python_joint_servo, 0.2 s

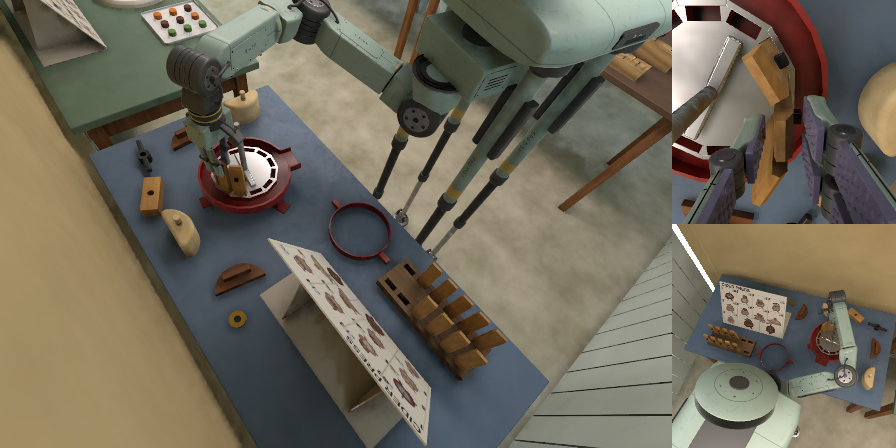R joints 61 106 -81 95 -73 97 -85, 731 -104 188, 1 0 -100, 86 51 0, 25. Torso joints 619. Base. Camera 804 453 840, -33 -39 -86, -87 47 12
arm.servo_j([1.072, 1.849, -1.421, 1.662, -1.282, 1.685, -1.478])
arm.gripper.move(0.025)
torso.move(0.619)
base.move(0.000, 0.000, 0.000)

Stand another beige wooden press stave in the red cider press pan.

arm.servo_j([1.066, 1.881, -1.389, 1.640, -1.249, 1.719, -1.479])
arm.gripper.move(0.030)
